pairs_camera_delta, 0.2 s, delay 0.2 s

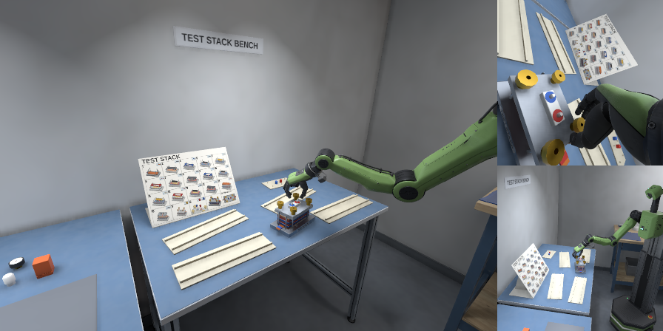R 209 132 1002, 10 81 57, -95 -10 30, 35, tips 15 22 124, 24 72 126, 6 72 125, -10 40 66. Base. Camera 559, 1 -95 -32

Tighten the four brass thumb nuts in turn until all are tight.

position x=+0 y=-1 z=+1 rotation rx=+0.1 ry=+0.3 rz=+0.8 grip=-17 thumb thumb_x=+0 thumb_y=+11 thumb_z=+0 index index_x=+0 index_y=-14 index_z=-1 middle middle_x=+0 middle_y=-12 middle_z=+0 ring ring_x=+0 ring_y=+0 ring_z=-1
